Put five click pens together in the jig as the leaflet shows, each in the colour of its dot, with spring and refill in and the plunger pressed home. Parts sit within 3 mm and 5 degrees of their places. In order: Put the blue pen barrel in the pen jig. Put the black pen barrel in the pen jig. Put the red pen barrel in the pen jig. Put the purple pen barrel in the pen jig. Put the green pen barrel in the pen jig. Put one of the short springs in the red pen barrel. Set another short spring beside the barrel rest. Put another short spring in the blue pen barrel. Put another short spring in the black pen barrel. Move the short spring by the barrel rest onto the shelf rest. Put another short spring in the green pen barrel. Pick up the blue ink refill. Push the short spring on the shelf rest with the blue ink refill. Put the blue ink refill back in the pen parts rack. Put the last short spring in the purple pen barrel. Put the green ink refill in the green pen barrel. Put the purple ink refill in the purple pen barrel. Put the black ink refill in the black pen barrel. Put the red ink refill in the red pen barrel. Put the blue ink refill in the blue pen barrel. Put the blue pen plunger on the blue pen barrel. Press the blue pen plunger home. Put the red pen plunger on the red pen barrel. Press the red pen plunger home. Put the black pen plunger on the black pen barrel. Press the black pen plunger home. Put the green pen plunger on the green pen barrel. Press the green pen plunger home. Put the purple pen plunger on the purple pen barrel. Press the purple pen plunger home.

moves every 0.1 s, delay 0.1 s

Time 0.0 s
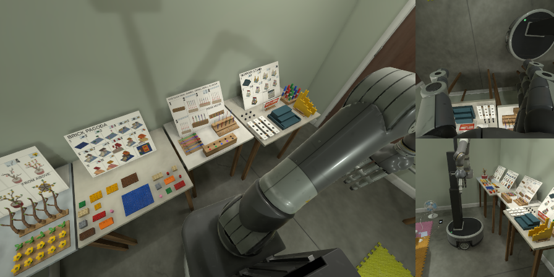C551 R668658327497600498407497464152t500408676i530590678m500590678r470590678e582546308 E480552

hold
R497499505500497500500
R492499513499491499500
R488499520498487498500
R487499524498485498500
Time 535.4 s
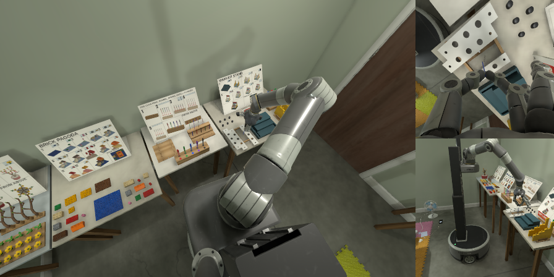C558 R569734423494599512516489598000t500489676i530604673m500510678r470600674e586592349 E480558

R499501502
R499501503
R499501503
R500500503
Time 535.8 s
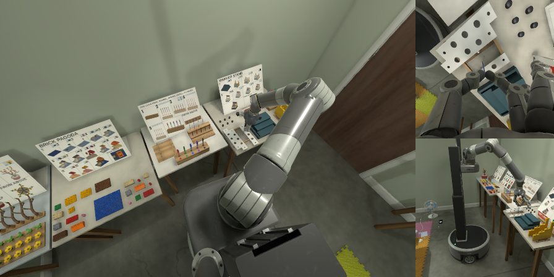C558 R569735424494599512516489598000t500489676i530604673m500510678r470600674e586593350 E480558

R500500503
R500500504
R500500503
R500499502
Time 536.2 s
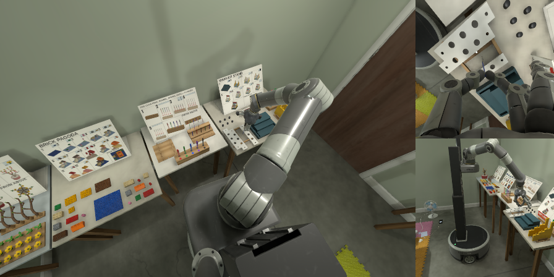C558 R569735426494599512516489598000t500489676i530604673m500510678r470600674e585594350 E480558

R501500501
R501500501
R500500501
hold
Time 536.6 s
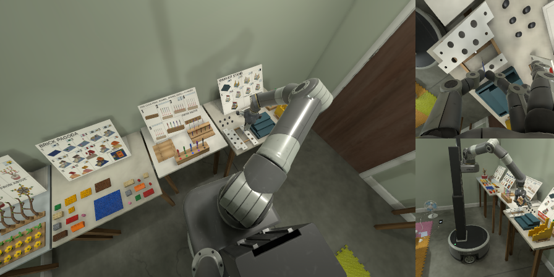C558 R569735426494599512516489598000t500489676i530604673m500510678r470600674e585595351 E480558

R500499498
R500497496
R500493495
R500491496
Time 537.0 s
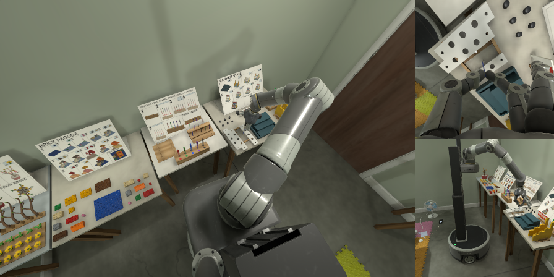C558 R569734425494599512516489598000t500489676i530604673m500510678r470600674e585594350 E480558

R499494497
hold
R500499500
hold
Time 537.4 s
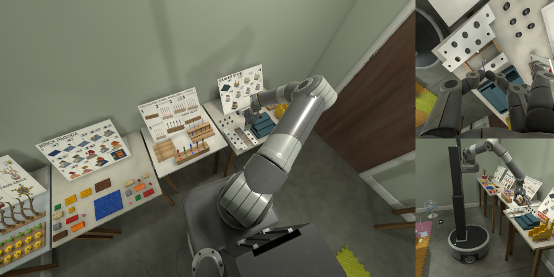C558 R569732424494599512516489598000t500489676i530604673m500510678r470600674e585591349 E480558

R500500500
hold
R500494500
R501481500
R495475505500501500500
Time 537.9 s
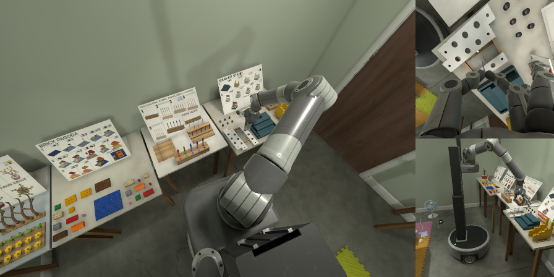C558 R569731424494599512516489598000t500489676i530604673m500510678r470600674e585591349 E480558

R481479514500502500500
R469486521500503500500
R464490524500504500500e478500516
R463493522500504499500e477503516
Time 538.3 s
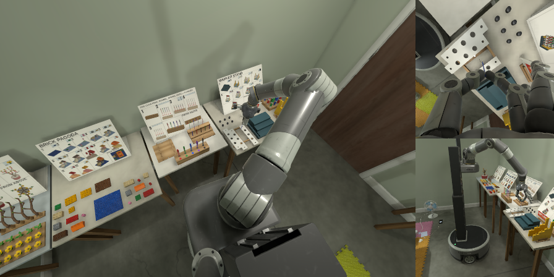C558 R562722430494599513519489597000t500489676i530604673m500510678r470600674e580585351 E480558

R462496519500505499500e474503517
R461498519500505500500
R460498519501505500500
R460499517501505499500
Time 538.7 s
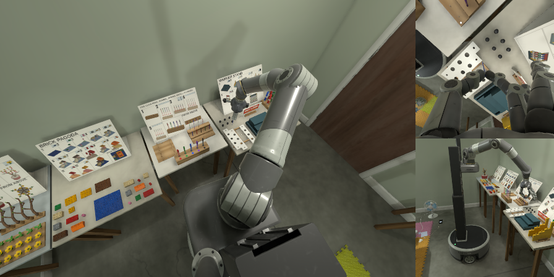C558 R545720439496599513526489596000t500489676i530604673m500510678r470600674e569587358 E480558

R459499514501505499500
R458500512501504499500
R459500512500504499500
R458500509500503500500e474507509
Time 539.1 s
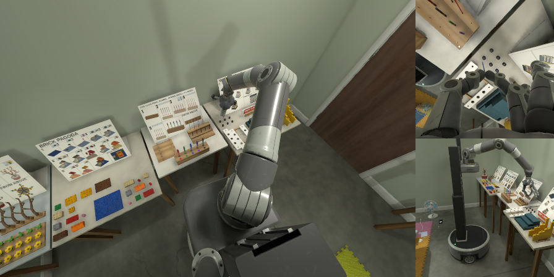C558 R528720446498599514533488594000t500489676i530604673m500510678r470600674e556589364 E480558

R456501504501502500500e476505507
R459503498
R463503495
R471505495
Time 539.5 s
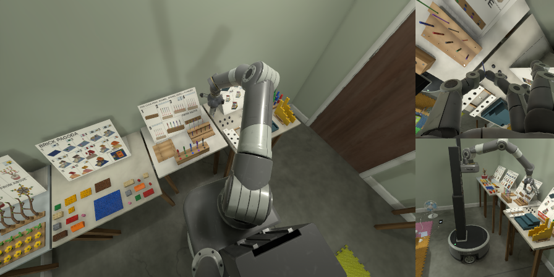C558 R509720448499599514536487592000t500489676i530604673m500510678r470600674e544591368 E480558

R479507496
R487508497
R493509498
R498508499
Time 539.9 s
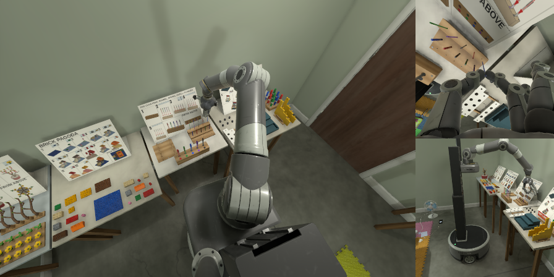C558 R499723446499599514536487592000t500489676i530604673m500510678r470600674e538592369 E480558

hold
R500501500
hold
hold
hold
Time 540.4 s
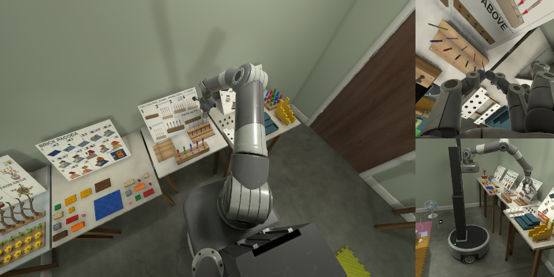C558 R498725446499599514536487592000t500489676i530604673m500510678r470600674e537594370 E480558

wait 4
R500501501
R500502502
R500502502
R500501501
hold
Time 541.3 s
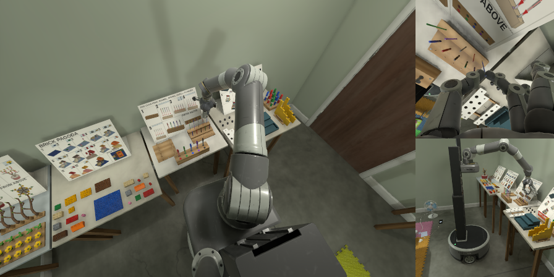C558 R498726446499599514536487592000t500489676i530604673m500510678r470600674e537595370 E480558

hold
R500500500
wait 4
R501501499
hold
hold
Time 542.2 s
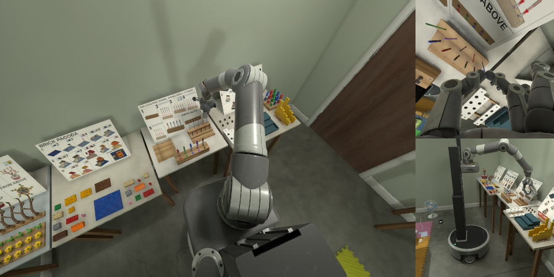C558 R499726446499599514536487592000t500489676i530604673m500510678r470600674e537595370 E480558

R500500500
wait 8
R499501500
R500501500
R500502500
R501502500
R500503500
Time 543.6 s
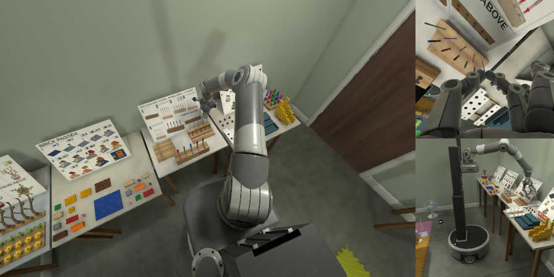C558 R499727446499599514536487592000t500489676i530604673m500510678r470600674e537595370 E480558

hold
hold
hold
R500498500
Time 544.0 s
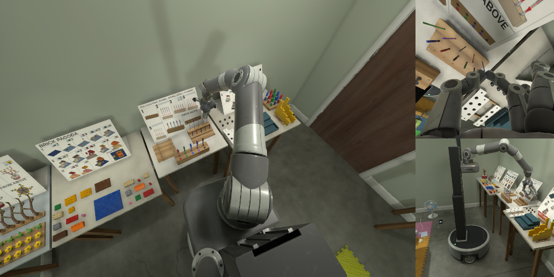C558 R499728446499599514536487592000t500489676i530604673m500510678r470600674e537596370 E480558

R500496501
hold
R501498500
hold
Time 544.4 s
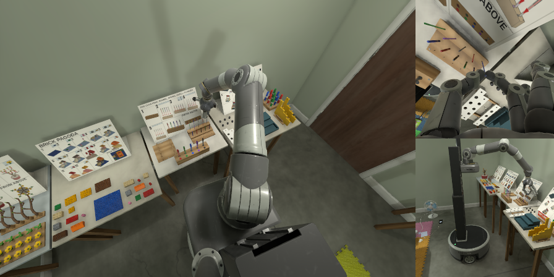C558 R499727446499599514536487592000t500489676i530604673m500510678r470600674e537595370 E480558

hold
R500499500
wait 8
R500501500
R499502500
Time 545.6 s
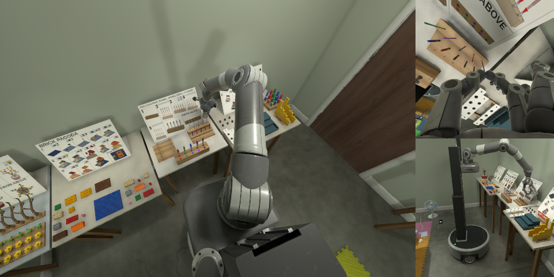C558 R499726446499599514536487592000t500489676i530604673m500510678r470600674e537595370 E480558

R499502499
R500502499
hold
hold
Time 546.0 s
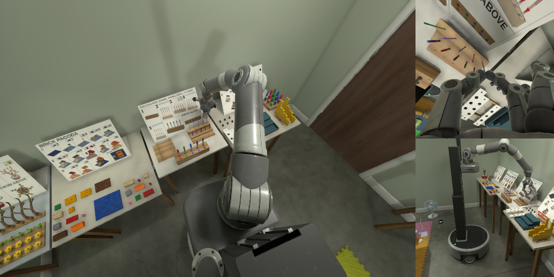C558 R499727446499599514536487592000t500489676i530604673m500510678r470600674e537595370 E480558

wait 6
R500500499
hold
hold
R500499500
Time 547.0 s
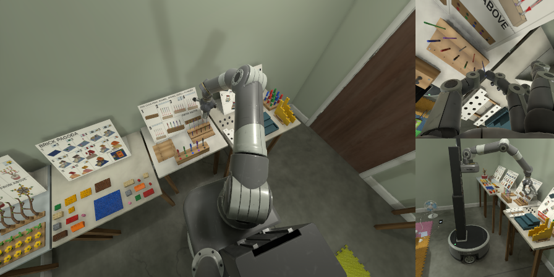C558 R499727446499599514536487592000t500489676i530604673m500510678r470600674e537595370 E480558

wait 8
R500502500
R500505500e503507500
R500506500
hold
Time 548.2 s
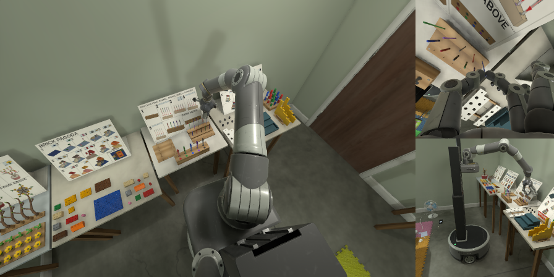C557 R499727446499599514536487592000t500489676i530604673m500510678r470600674e537596370 E480558

hold
hold
hold
hold
R500503499e500504500
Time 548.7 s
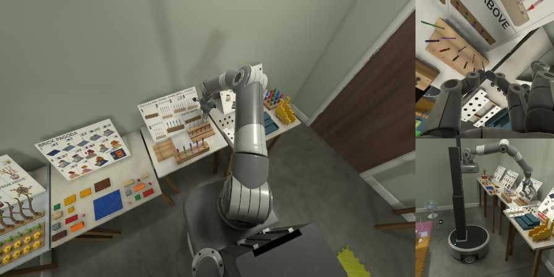C558 R499728446499599514536487592000t500489676i530604673m500510678r470600674e538596370 E480558

R500509499e500509500
R500512500e500512500
R500508501e500509500
hold
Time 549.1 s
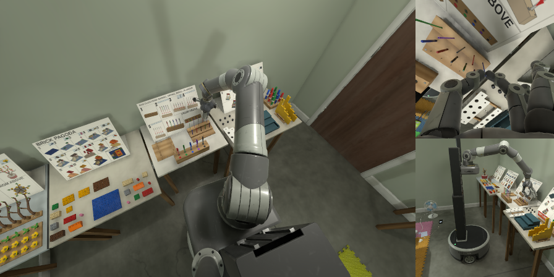C558 R499727446499599514536487592000t500489676i530604673m500510678r470600674e538595370 E480558

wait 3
Rt500504498m500493497
Rt500502499m500497499
Rt500499500m500501500
Rt500498500m500502500
Rt500497500m500503500
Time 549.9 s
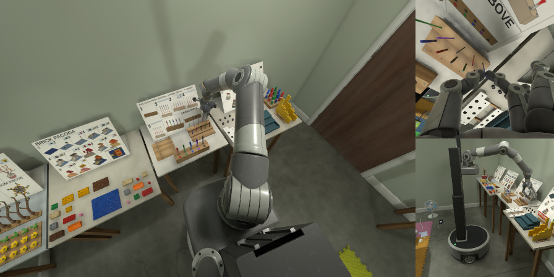C558 R499727446499599514536487592000t500489676i530604673m500511678r470600674e538596370 E480558

Rt500496500m500504500
Rt500494500i500509494m500505500r500511493
Ri500513491m500503500r500516490
Ri500516488r500516490
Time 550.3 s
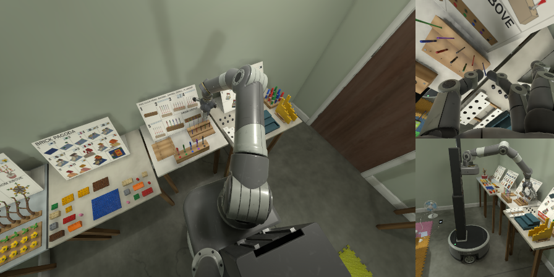C558 R499727446499599514536487592007t500485676i530605672m500515678r470601673e538596370 E480558

Ri500513490r500513491
Ri500509493r500510492
Ri500505496r500507494
Ri500502498
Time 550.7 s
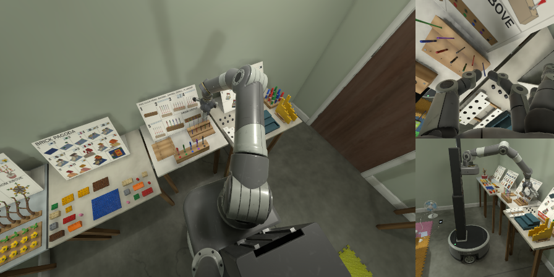C558 R499727446499599514536487592011t500481676i530622659m500516678r470620661e538596370 E480558

Rr500502498
Ri500502498
Ri500504496r500501499
R500497500
